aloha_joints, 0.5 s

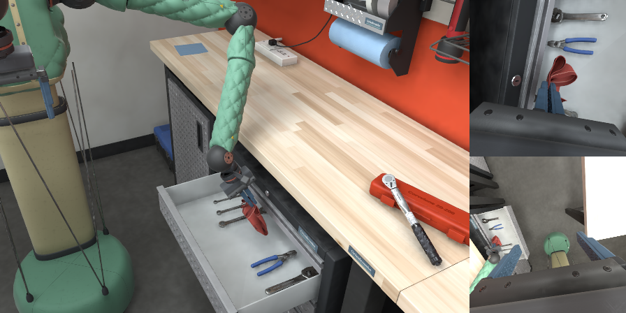R joints 96 27 -83 96 96 -99 70, 782 4 764, 0 0 -100, 0 -100 0, 110. L joints 45 72 -93 103 26 -62 58, 575 620 181, 26 45 -85, 0 -88 -47, 4. Torso joints 901. Camera 1556 49 1139, -74 38 -56, 45 89 1
[0.793, 1.259, -1.622, 1.796, 0.452, -1.090, 1.019, 0.03, 1.679, 0.465, -1.453, 1.676, 1.679, -1.722, 1.224, 1.00, 0.901]

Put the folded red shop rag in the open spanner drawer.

[0.770, 1.208, -1.652, 1.705, 0.420, -1.036, 1.053, 0.00, 1.678, 0.465, -1.453, 1.674, 1.678, -1.722, 1.223, 1.00, 0.902]
